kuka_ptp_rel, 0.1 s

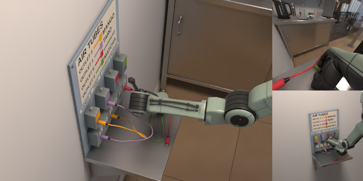R joints -6 35 50 -37 -99 156, 677 -96 1, 37 -30 -88, -77 -63 -12, 14, tips 22 33 129, 23 80 130, 7 52 89, -14 48 80. Torso joints 731. Camera 421 879 1291, 20 -61 -77, -94 -33 1

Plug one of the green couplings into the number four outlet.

GRIP(13.8)
